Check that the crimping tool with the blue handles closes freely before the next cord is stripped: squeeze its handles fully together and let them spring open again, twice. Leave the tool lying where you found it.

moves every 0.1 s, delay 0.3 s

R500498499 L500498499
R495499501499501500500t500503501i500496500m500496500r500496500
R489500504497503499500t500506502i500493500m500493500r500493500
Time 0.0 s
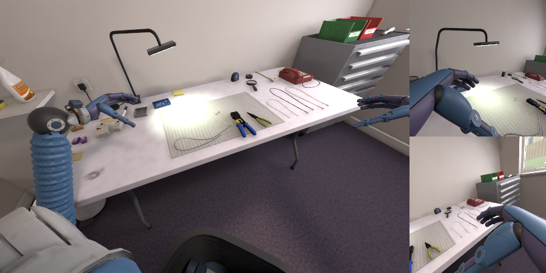C544 R627580353442556559564486576116t515473639i523611642m506611642r489611637e667620202 L423577371577556531519526405116t515527639i523389642m506389642r489389637e362655266

R476503509495505498500t500509502i500490500m500490500r500490500
R463506515493507497500t500509501i500490500m500490500r500490500
R454509519492509496500i500495500m500495500r500495500e484513553
R452509520492509496500t500503500i500499500m500499500r500496500e480513558
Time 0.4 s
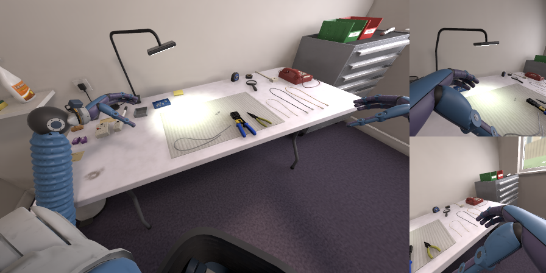C544 R624581355444558559566488574113t515478640i523605642m506606642r489606637e667621205 L423577371577556531520526405116t515527639i523389642m506389642r489389637e362655266

R452510520492509497500t500510502i500495500m500497500e478510558 L499499499
R453510519492509497500t500502500i500498500m500497500e477506558
R454511519492508496500e474504558
R454512520491508496500e475498557
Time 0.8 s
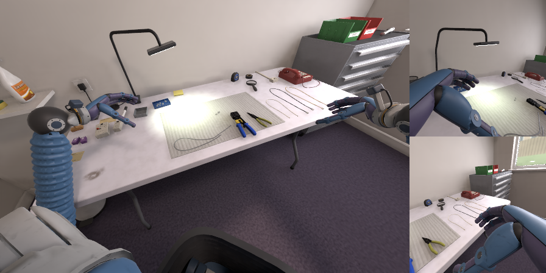C544 R605586363455567559575493566098t515486641i523598642m506599642r489598637e661625225 L423577371577556531520526405116t515527639i523389642m506389642r489389637e362655266

R454513520491508497500t500498500e486480553
R455514520492509496500e496463549
R457516520492509496500e497456549
R457516520491508497500e492455550 L501498498
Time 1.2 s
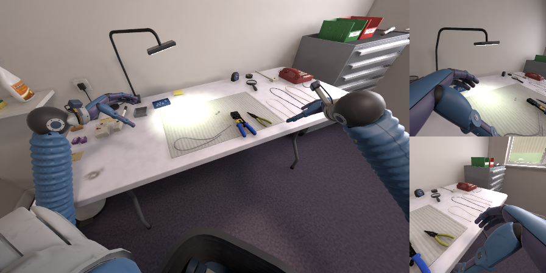C544 R586592371465576555582497557093t515488641i523596642m506596642r489597637e650626250 L422577371577556531520526405116t515527639i523389642m506389642r489389637e362655265

R458519520491508497500e487455550
R459521520491508497500e482455549
R462525519491509497500e478457546
R465527519492509497500e474459544
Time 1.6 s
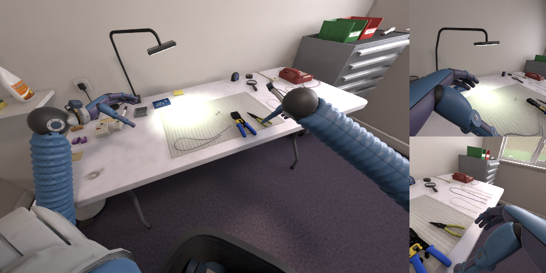C544 R567600380476584549589499545094t515487641i523596642m506596642r489597637e648609271 L423578371577556531520526405116t515527639i523389642m506389642r489389637e362655265

R472527517492508497500e474463538
R481526512491508497500e476468531
R490519508493507498500e481475522
R496512504495505498500e488485513
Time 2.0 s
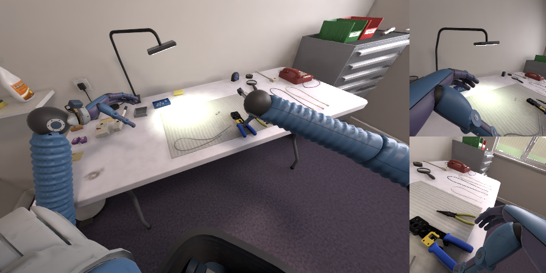C544 R552613388487591540594499533094t515487641i523596642m506596642r489597637e639590291 L423578371577556531520526405116t515527639i523389642m506389642r489389637e363655265

R500505501e493493507
R500501499e496498503
hold
hold
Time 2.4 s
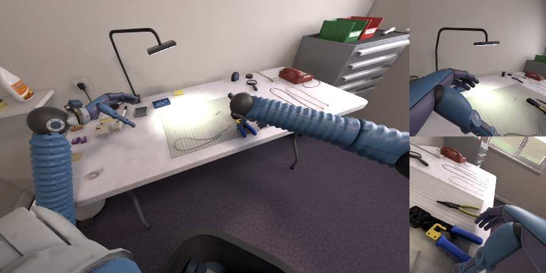C544 R548621391494594533597498524094t515487641i523596642m506596642r489597637e632579301 L423577371577556531520526405116t515527639i523389642m506389642r489389637e363655265

hold
R500498499
hold
R501496499
hold
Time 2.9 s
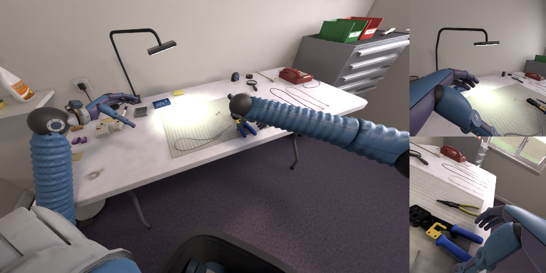C544 R548622392494594532597498524094t515487641i523596642m506596642r489597637e631578301 L423578371577556531520526405116t515527639i523389642m506389642r489389637e363655265

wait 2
R500499499
R500501499e498495503
R500503499e499491503
R500504500e499490503
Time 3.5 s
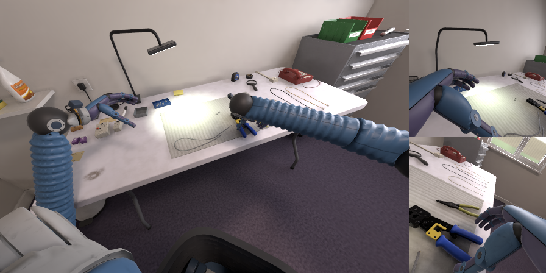C544 R548621392494594532597498525094t515487641i523596642m506596642r489597637e631578301 L423578371577556531520526405116t515527639i523389642m506389642r489389637e363655265

R500504500e498491503
R500504499e498491503
R500503499e498491503
R500504499e498491503
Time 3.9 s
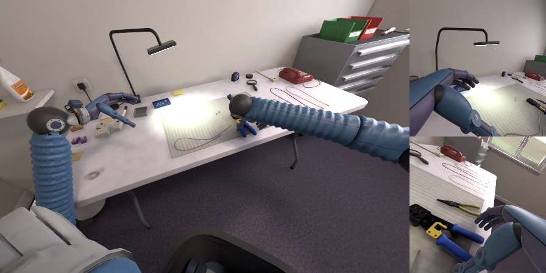C544 R548623392494594533597498525094t515487641i523596642m506596642r489597637e631575302 L423577371577556531520526405116t515527639i523389642m506389642r489389637e363655265

R501503498e498491503
R501503498e498491503
R501504499e497491503
R500503499e497491503
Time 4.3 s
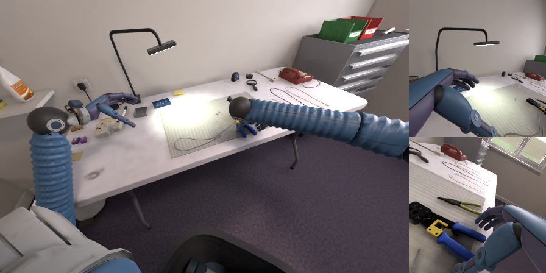C544 R548625392494594533597498524094t515487641i523596642m506596642r489597637e631570302 L423578371577556531520526405116t515527639i523389642m506389642r489389637e363655265

R500503499e497491503
R500504498e497492503
R501503499e497491503
R501503499e496491504
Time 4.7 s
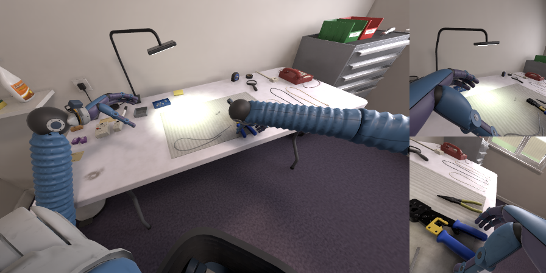C544 R548628392494594533597498525094t515487641i523596642m506596642r489597637e631566303 L423578371577556531520526405116t515527639i523389642m506389642r489389637e363655265

R501504499e495495504
R500498499e498504501
hold
hold
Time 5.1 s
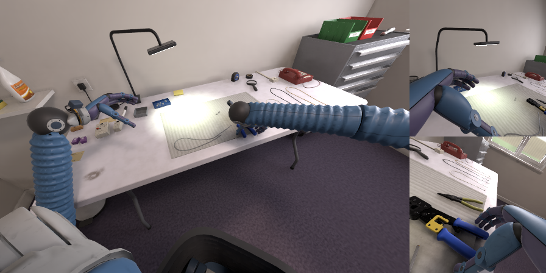C544 R548630392494594533597498524094t515487641i523596642m506596642r490597637e631561304 L423578371577556531520526405116t515527639i523389642m506389642r489389637e363655265

hold
hold
hold
R501496499
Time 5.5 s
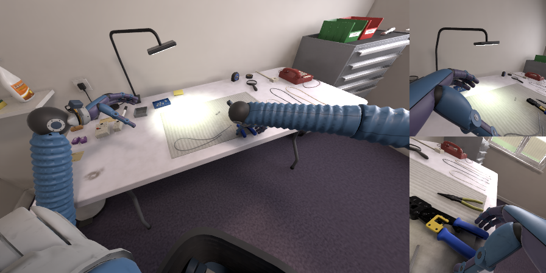C544 R548630392494594532597498525094t515487641i523596642m506596642r490597637e631562304 L423578371577556531520526405116t515527639i523389642m506389642r489389637e363655265

R501495499
hold
hold
hold
Rt500501502i500497500m500496500r500496500
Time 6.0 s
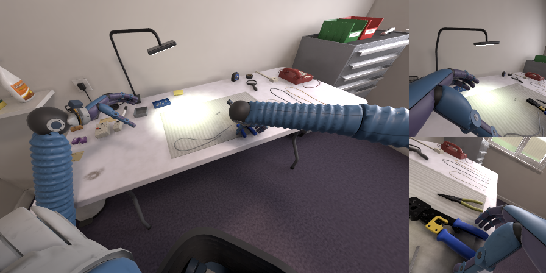C544 R548629392494594532597498525094t515487641i523596642m506596642r490597637e631561304 L423578371577556531520526405116t515527639i523389642m506389642r489389637e363655265

Rt500504502i500493500m500493500r500493500
Rt500509500i500490500m500490500r500490500
Rt500511499i500489500m500490500r500490500
Rt499509499i500490500m500489500r500489500
Ri500490500m500489500r500489500
Rt500506499i500489500m500489500r500489500
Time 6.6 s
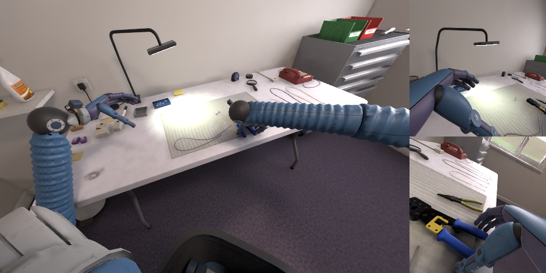C544 R548629392494594532597498525083t515491643i523589642m506589642r490590637e631561304 L423578371577556531520526405116t515527639i523389642m506389642r489389637e363655265

Rt500497500i500494500m500499500r500499500
Rt500512503i499496499m500498499r500498499
R500498499t501527504i499491497m500496498r500496499
Rt501540503i498484495m500491497
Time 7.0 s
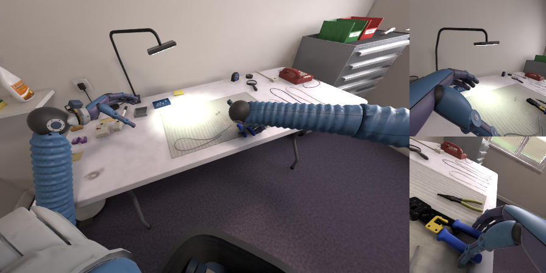C544 R548629392494594532597498525062t515499642i523576642m506576642r489577638e631561304 L423578371577556531520526405116t515527639i523389642m506389642r489389637e363655265

Rt502531502i499484495m500491497r500494499
Rt502533499i499480495m500487497
hold
Ri498480495r500496499
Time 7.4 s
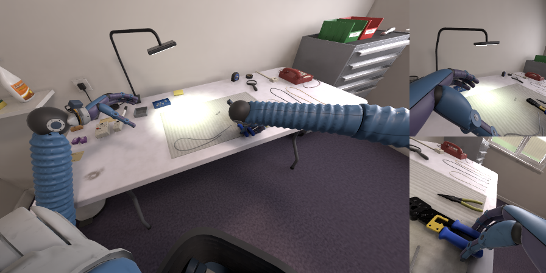C544 R548629392494594532597498525044t514513645i522571641m506573641r489574637e631561304 L423578371577556531520526405116t515527639i523389642m506389642r489389637e363655265

Rt502533499i498479495m499487497
Ri498479494r500496499
hold
Rt503534498m500486496
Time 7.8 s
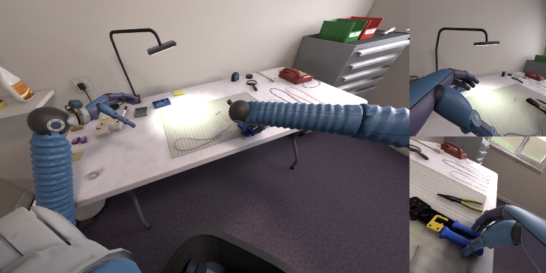C544 R548629392493594532597498525042t514514646i523570642m506572642r489573637e631561304 L423578371577556531520526405116t515527639i523389642m506389642r489389637e363655265

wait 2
Rt502533499m500487496
Rt502527500i498484495m500490497r500498500
Rt501507501i499499499m500502499r500506501
Rt501486498i500514500m500512500r500513501
Rt501480496i500518500m500512500
Rt501480496i500517500m500515500r500511500
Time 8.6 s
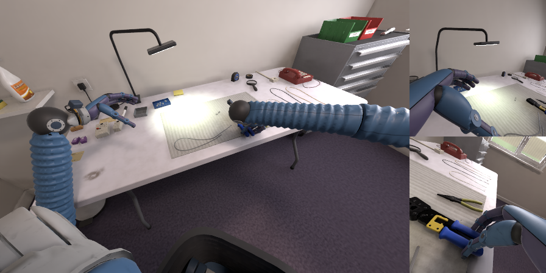C544 R548629392494594533597498524042t514513645i523570642m506571642r489573637e631561304 L423578371577556531520526405116t515527639i523389642m506389642r489389637e363655265

Rt500488497i500509500m500511499
Rt500495499i500502500m500505500
Rt500501500i500498500m500499500
Rt500504501
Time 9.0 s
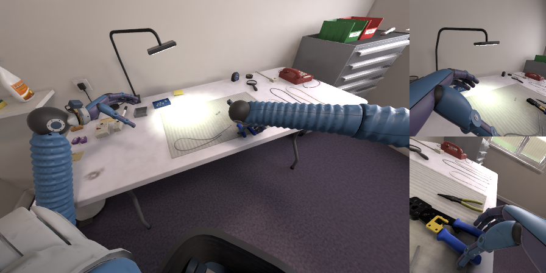C544 R548629392494594532597498525081t515493641i523590642m506588642r489588638e631561304 L423578371577556531520526405116t515527639i523389642m506389642r489389637e363655265

hold
hold
hold
Rt500501500i500499500m500499500r500499500
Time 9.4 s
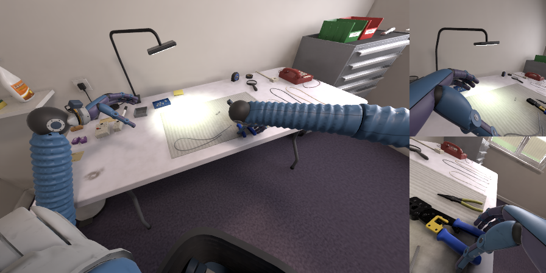C544 R548629392494594532597498525082t515493641i523589642m506590642r489590638e631561304 L423578371577556531520526405116t515527639i523389642m506389642r489389637e363655265

Rt500504501i500496500m500495500r500496500
Rt500507502i500492500m500492500r500492500
Rt500510502i500490500m500490500r500490500
Rt500499500i500489500m500490500r500489500
Ri500489500m500500499r500501499
Rt500504501i500499500m500500499r500499499
Rt500523504i499496499m500497499r500497499
